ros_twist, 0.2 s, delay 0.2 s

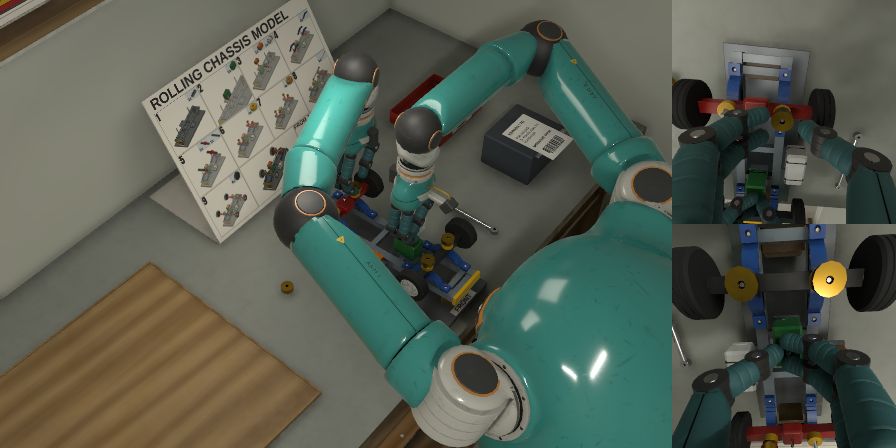R 391 -56 107, 0 0 -100, -8 100 0, 0, tips 0 -9 144, 12 5 144, -12 5 144. L 533 -73 130, 0 0 -100, 12 -99 0, 26, tips 0 22 145, 12 -21 147, -12 -21 147. Base. Camera -257 808 1315, 46 -49 -74, -73 -68 -1

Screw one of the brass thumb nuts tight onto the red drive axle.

right_twist: {linear: {x: 0.000, y: 0.000, z: 0.000}, angular: {x: 0.00, y: 0.00, z: 0.00}}
right_gripper: {position: 0.000}
right_thumb: {thumb_x: 0.000, thumb_y: 0.014, thumb_z: -0.003}
right_index: {index_x: 0.000, index_y: -0.016, index_z: -0.004}
right_middle: {middle_x: 0.000, middle_y: -0.008, middle_z: -0.001}
left_twist: {linear: {x: 0.004, y: 0.003, z: 0.000}, angular: {x: 0.00, y: 0.00, z: 2.10}}
left_gripper: {position: 0.026}
left_thumb: {thumb_x: 0.000, thumb_y: 0.000, thumb_z: 0.000}
left_index: {index_x: 0.000, index_y: 0.000, index_z: 0.000}
left_middle: {middle_x: 0.000, middle_y: 0.000, middle_z: 0.000}
cmd_vel: {linear: {x: 0.000, y: 0.000}, angular: {z: 0.00}}
